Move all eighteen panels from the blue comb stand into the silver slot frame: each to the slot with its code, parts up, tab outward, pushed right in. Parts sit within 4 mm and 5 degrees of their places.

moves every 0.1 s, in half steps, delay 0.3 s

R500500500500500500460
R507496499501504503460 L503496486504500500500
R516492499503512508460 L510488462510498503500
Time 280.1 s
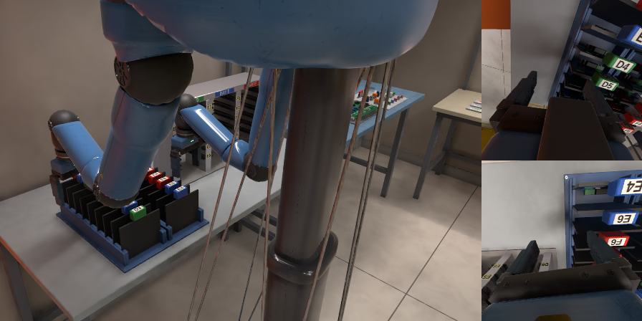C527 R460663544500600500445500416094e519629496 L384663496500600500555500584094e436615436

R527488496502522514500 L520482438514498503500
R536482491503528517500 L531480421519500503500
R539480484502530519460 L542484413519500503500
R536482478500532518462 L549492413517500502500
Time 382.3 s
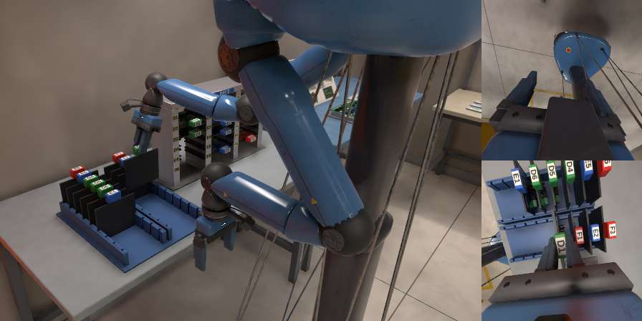C527 R421647545473594480425493566020e511602535 L491671444500600500564500576094e552605393

R560484488527498527500
R562486488524498528500
R565488490524500528500
R570490489527502527500
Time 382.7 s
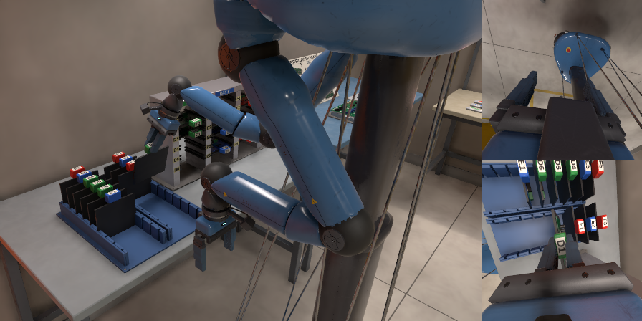C527 R432643542455589498429465561020e529617527 L491671444500600500564500576094e552605393

R574492490527502527500
R576490496524502528500
R578488503524500528500
R578482509524498528500
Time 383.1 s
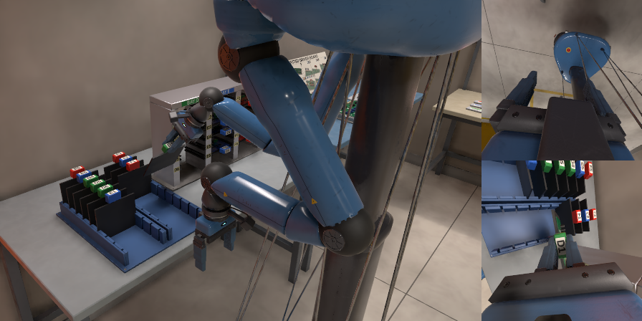C527 R446641541439579513437443553020e553627519 L491671444500600500564500576094e552605393

R577474515523494530500
R575464523521492529500
R571458528521492529500
R564452536523492530500
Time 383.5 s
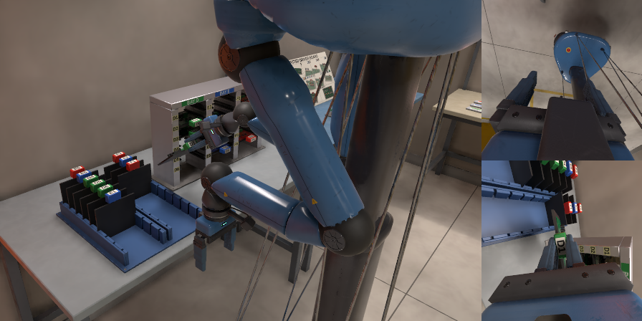C527 R463638541424560526452422541020e582629514 L491671444500600500564500576094e552605393

R555452541521494529500
R543462545521498525500
R530474547520502522500
R518488545517502519500
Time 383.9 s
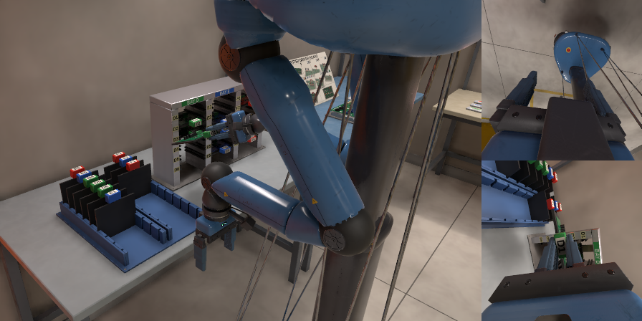C527 R479629547411537528469408524020e604624504 L491671444500600500564500576094e552605393

R512500543515502516500
R505508544514502516500
R503514544513502517500
R502514537510502514500
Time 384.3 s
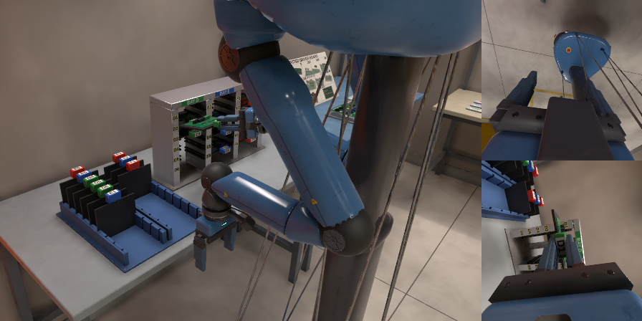C527 R486623557406517531486402511020e605621493 L491671444500600500564500576094e552605393

R502510530507504511500
R501504520506504506500
R501500509505502504500
R501500503
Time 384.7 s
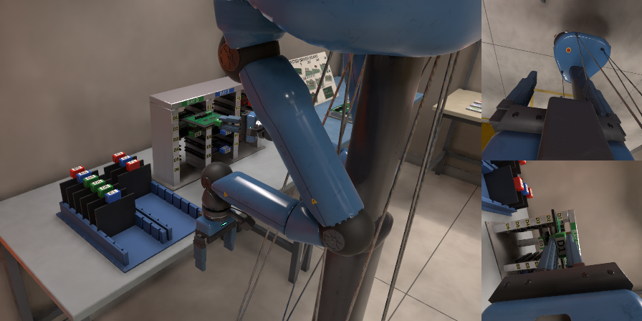C527 R487626567406502534498400501020e599623491 L491671444500600500564500576094e551605393

hold
hold
hold
hold
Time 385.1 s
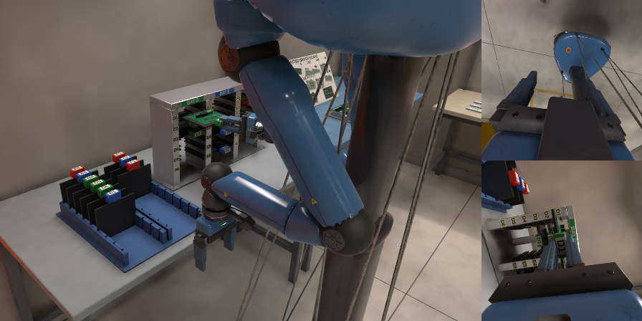C527 R487627569406499535501400499020e597623491 L491671444500600500564500576094e552605393

hold
R501496498
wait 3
R485498512
R469498527499500502500
R450500544
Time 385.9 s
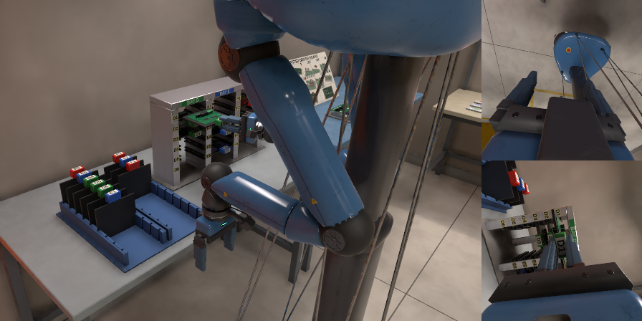C527 R487627569406499535501400499020e597623491 L491671444500600500564500576094e552605393

R435500557
R425498566
R425498566
R440498553
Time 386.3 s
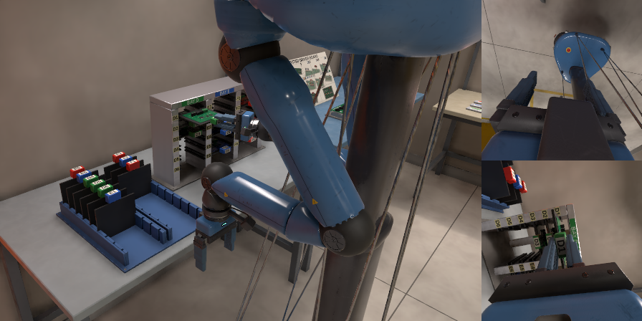C527 R481627575406499535501400500020e592626497 L491671444500600500564500576094e552605393

R457496538
R475498521
R488498509500500500514
R497498501500500500511
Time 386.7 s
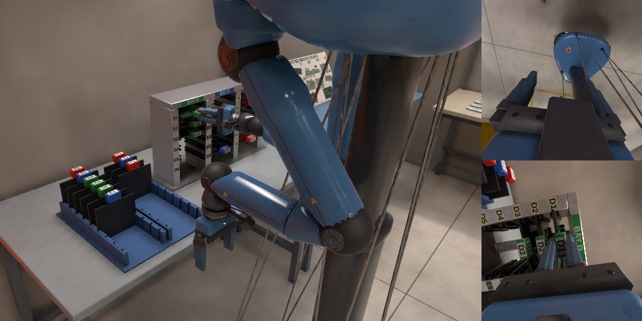C527 R465627588406499535501400500020e577629512 L491671444500600500564500576094e552605393

R500498500
hold
hold
hold
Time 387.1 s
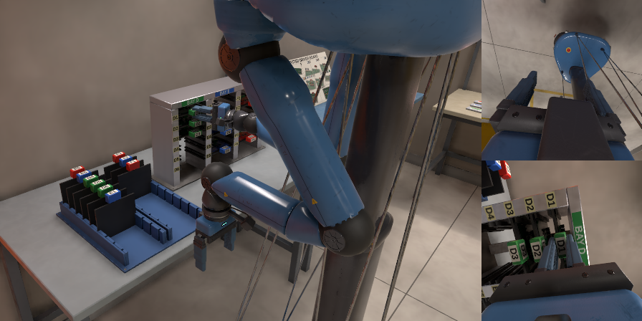C527 R461627591406499535501400500020e574630515 L491671444500600500564500576094e552605393

hold
hold
hold
hold
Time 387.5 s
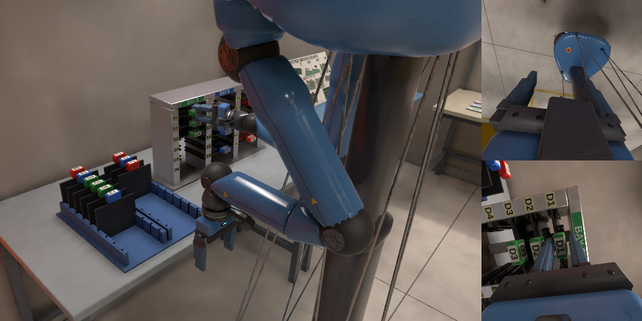C527 R461627591406499535501400500031e574630515 L491671444500600500564500576094e551605393

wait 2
R525500479
R545500459499500497500
R542510449491496490500
R528522451481492482500
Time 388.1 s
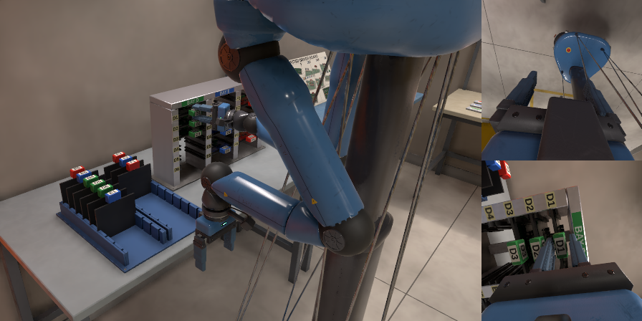C527 R461627591406499535501400500031e574630515 L491671444500600500564500576094e551605393

R515530459475494476500
R505534463475496474500
R496534464475496474500
R489534464473496473500
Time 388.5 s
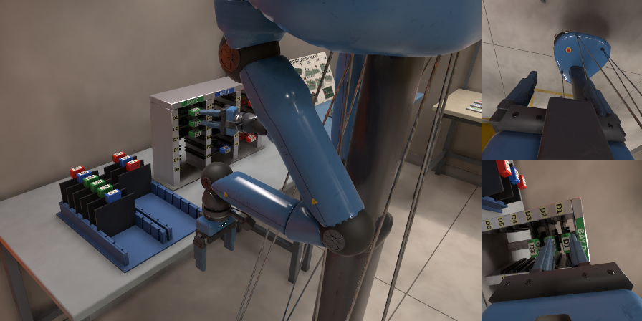C527 R470629581406508532493400507031e582629507 L491671444500600500564500576094e551605393

R482534462475498474500
R479534458475498474500
R477530458475498474500
R476530455475498474500
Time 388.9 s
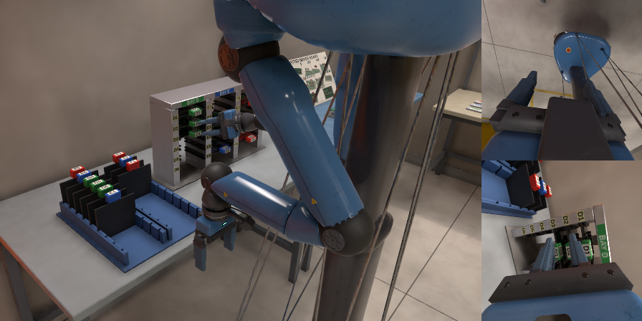C527 R469637573409533525473407525031e584629507 L491671444500600500564500576094e551605393

R475530453475498474500
R475528453475498474500
R476526453475498474500
R478524454476500472500
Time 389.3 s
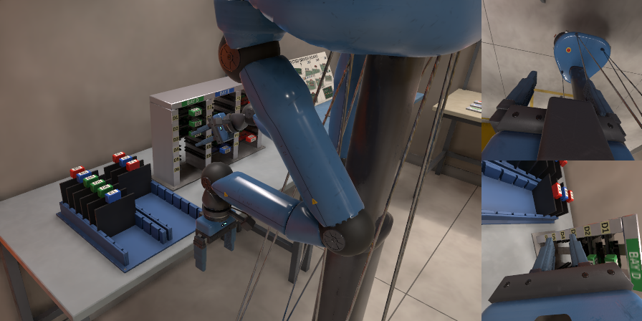C527 R465644564418554516456420541031e579629512 L491671444500600500564500576094e551605393

R476522453476500472500
R473516452476498472500
R473514452476498472500
R472514454478500473500
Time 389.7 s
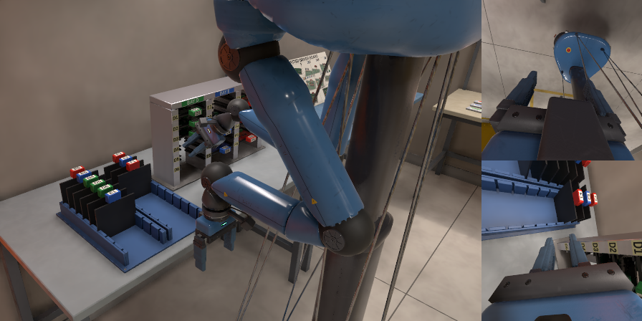C527 R459650553431572505441440554031e570629517 L491671444500600500564500576094e551605393

R470512453478498473500
R469508451476498472500
R471506451476500472500
R474506454477500475500
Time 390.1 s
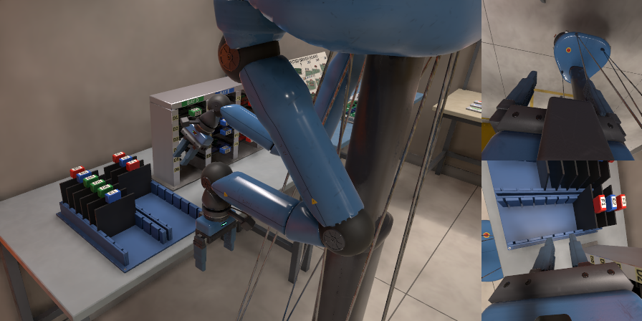C527 R454654543447585491431464562031e556628522 L491671444500600500564500576094e551605393

R481502463482500479500
R488498474486500484500
R494498487
hold
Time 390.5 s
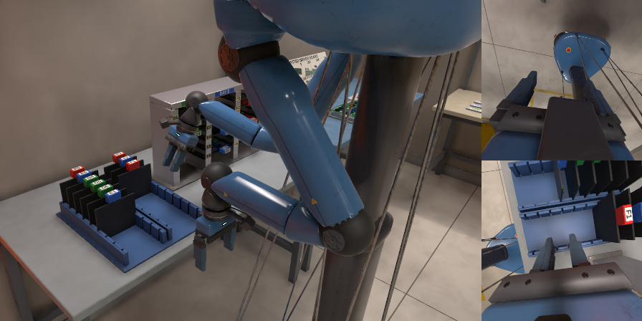C527 R448656533464590477426487566031e541623525 L491671444500600500564500576094e551605393

R500500500500498500500
hold
R500500500500500500500
hold
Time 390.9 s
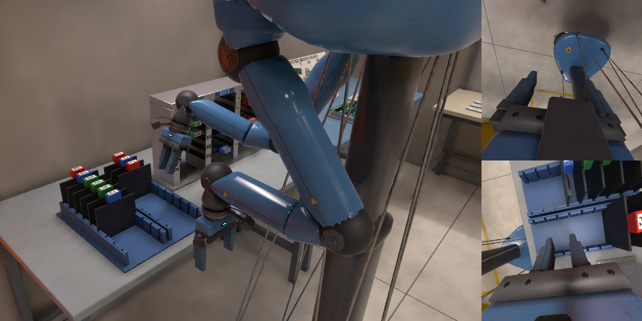C527 R445656528473591470425500566031e537621526 L491671444500600500564500576094e551605393

B502506500
B505519500
B508532499
B510542499
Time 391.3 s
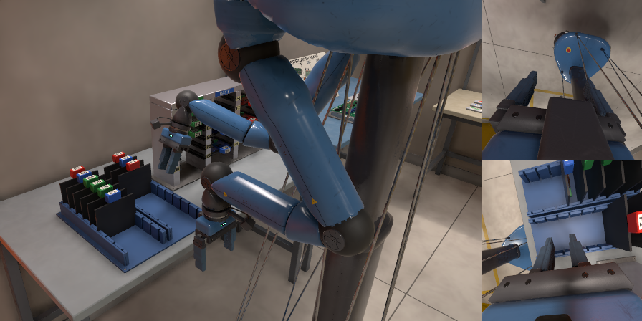C527 R445656528473591469425500566031e536621526 L491671444500600500564500576094e552605393

B512550500
B512554500
B512553500
B512548500
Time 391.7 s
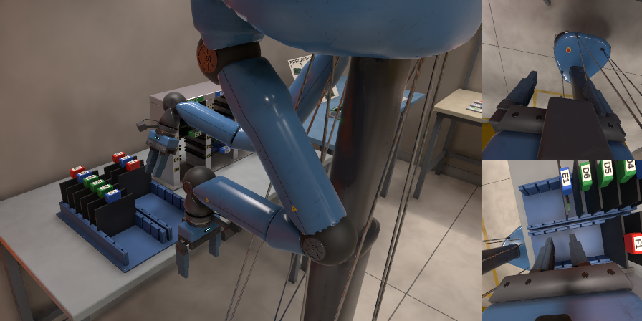C527 R433656520473591469425500566031e526621518 L479671436500600499565501576094e541605385

B510540500
B507530499
B504518499
hold
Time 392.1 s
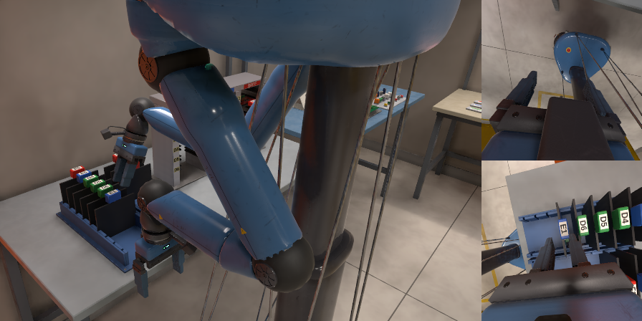C527 R415656506473591470425500566031e507621504 L461671422500600500565500576094e522605371

hold
hold
hold
hold
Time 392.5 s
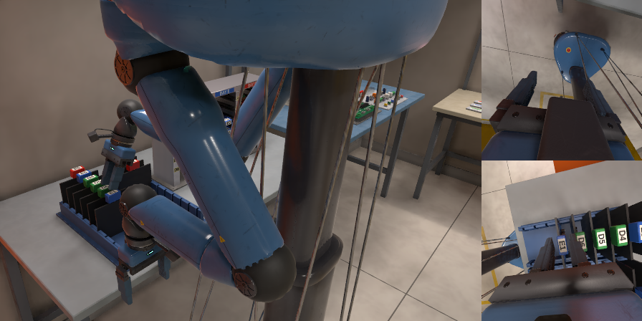C527 R408656501473591470425500566031e500621499 L453671417500600500565500576094e514605366

R495500496
hold
hold
hold
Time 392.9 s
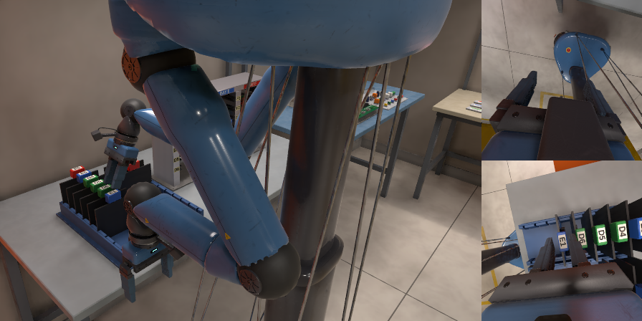C527 R409656502473591469425500566031e500621499 L454671418500600500565500576094e515605366

R506508502
R506520500
R504532499
R500540500
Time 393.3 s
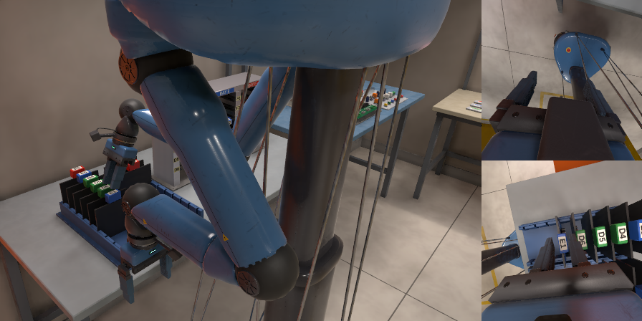C527 R409656502473591470425500566031e500621499 L454671417500600500565500576094e514605366

R498534499
R500522500500500500469
R502510501
R502504501
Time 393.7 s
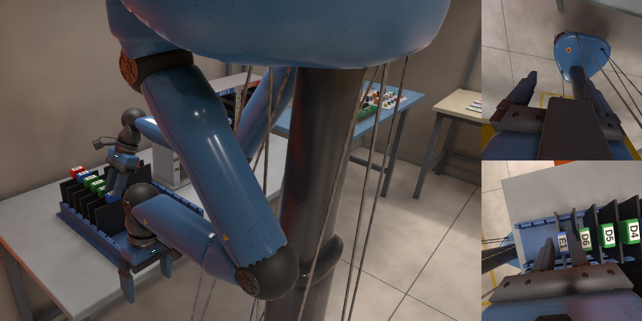C527 R410664502473591469425500566031e502622498 L454671417500600500565500576094e515605366

hold
hold
hold
hold
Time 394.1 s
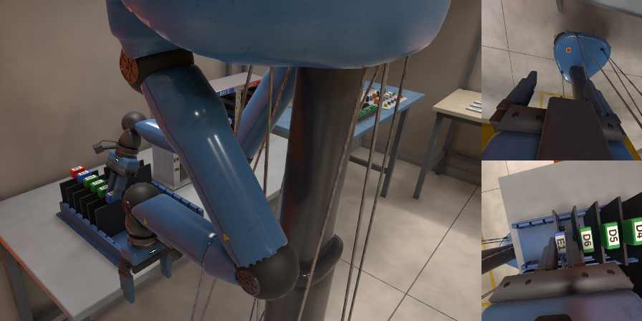C527 R410666502473591469425500566020e502622498 L454671417500600500565500576094e515605366

hold
hold
R498502499
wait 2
R500474500
R500444500
R498418499
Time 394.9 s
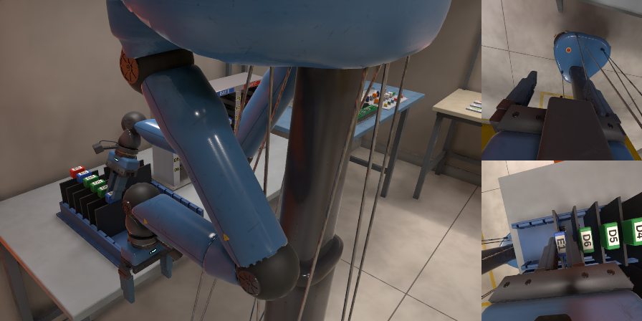C527 R410666502473591469425500566020e502622498 L454671417500600500565500576094e514605366

R504406501499498502500
R529426515506496508500
R557456531512496515500
R574470541513494517500
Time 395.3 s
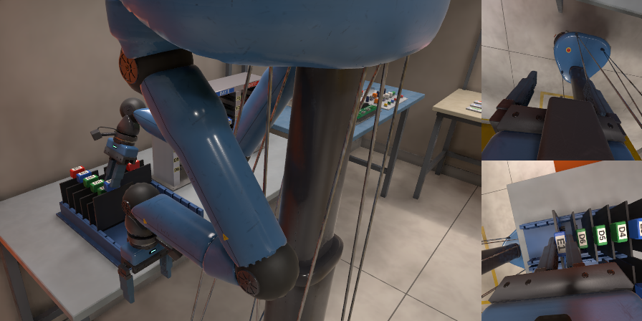C527 R409652502473591469425500566020e500621499 L454671417500600500565500576094e514605366

R582468550514492520500
R582468557517492519500
R578470560517494519500
R578474562517494519500
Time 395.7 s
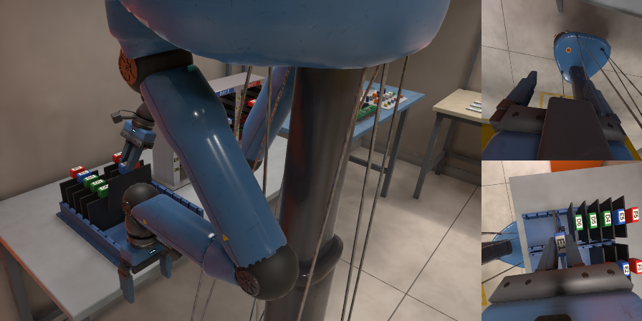C527 R422642509463590476423485562020e509624498 L454671417500600500565500576094e515605366

R577476564517494517500
R576476566519494517500
R578476566519496519500
R579478564518496521500
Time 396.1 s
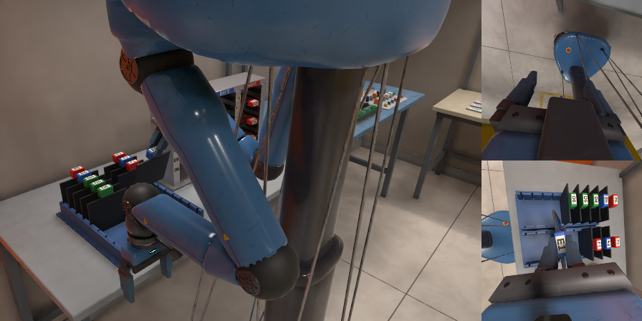C527 R440636522451586484424467555020e524628496 L454671418500600500565500576094e515605366

R582478563517496523500
R582480561517498523500
R583482559517500523500
R584486557517500523500
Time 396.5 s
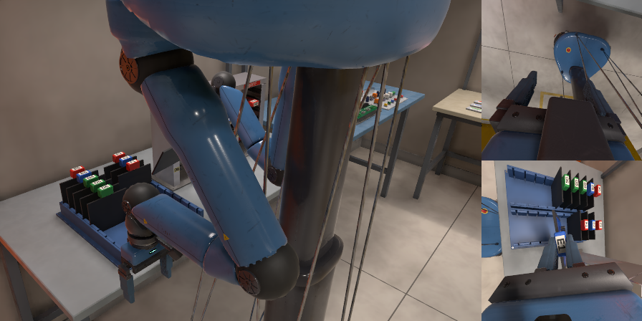C527 R457631537439579493428448547020e535629491 L454671418500600500565500576094e515605366

R584488557519502524500
R583490559519504524500
R585494560520504526500
R583498564522502527500
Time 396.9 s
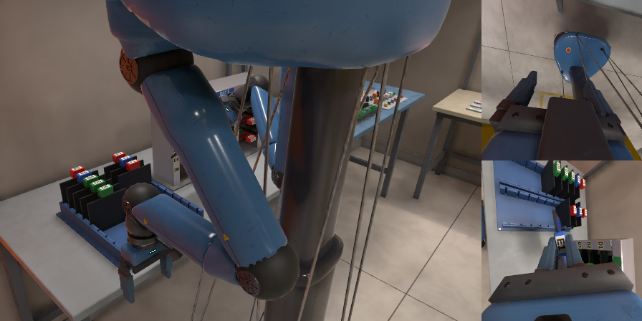C527 R473627548427568500438433540020e539629484 L454671417500600500565500576094e515605366

R579500564522502527500
R573502569524504528500
R568504571524506528500
R562504577522504527500
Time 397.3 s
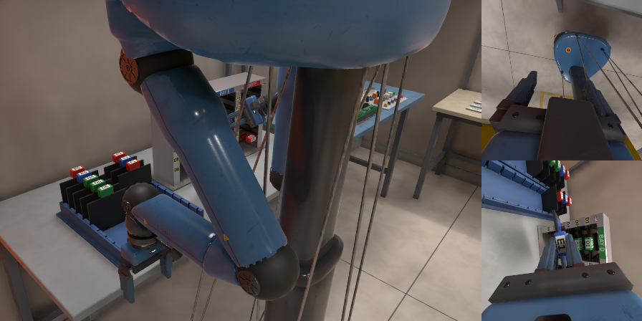C527 R493626563413549512456415528020e537629482 L454671417500600500565500576094e515605366

R555502583522504527500
R549502590522506529500
R542500591519508530500
R531500579515508524500
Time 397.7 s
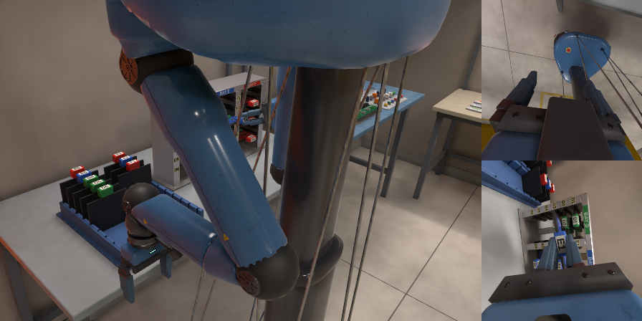C527 R506627577406529519474405515020e538629491 L454671417500600500565500576094e515605366

R520500562509508516500
R512498538505506510500
R506496519
R504498508501502503500
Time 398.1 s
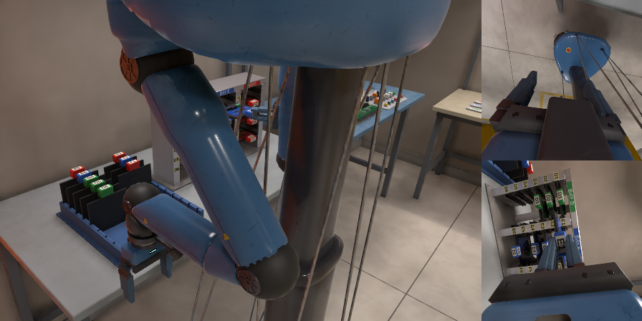C527 R515627596404506526495400502020e544628505 L454671418500600500565500576094e515605366

hold
hold
hold
R483498511501500503500
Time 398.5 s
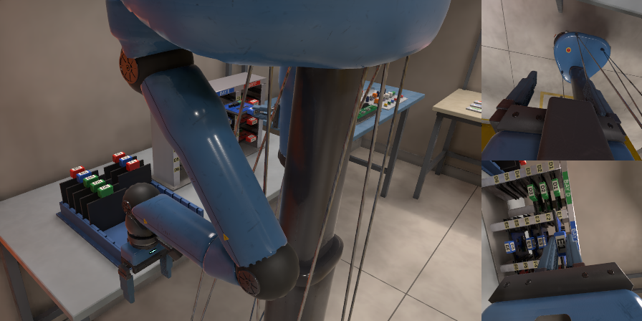C527 R516627602404500529500400500020e545627510 L454671417500600500565500576094e515605366

R466496524
R449498541502500501500
R436500556
R426498565
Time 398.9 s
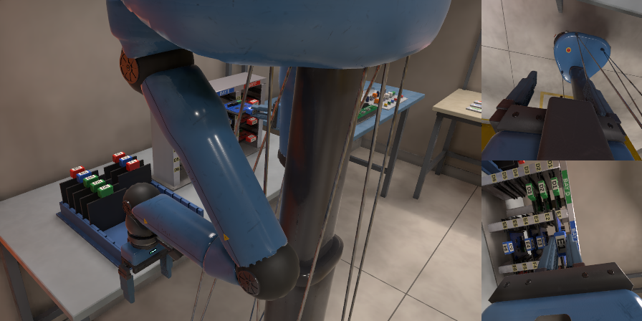C527 R514627603404499529501400500020e545627510 L454671417500600500565500576094e514605366

R425498567
R440498555
R457498538
R475496523
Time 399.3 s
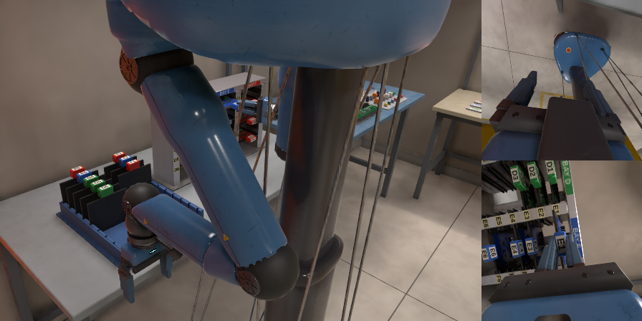C527 R499627616404499528501400500020e543624519 L454671418500600500565500576094e515605366

R488498510500500500515
R497498503500500500511
R500498500
hold
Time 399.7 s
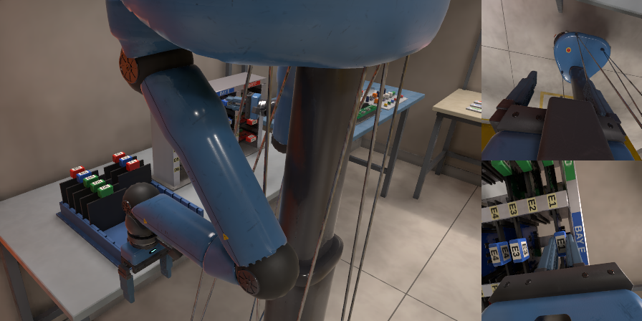C527 R490627624404500529500400500020e541621527 L454671418500600500565500576094e514605366

R501502498
hold
hold
hold
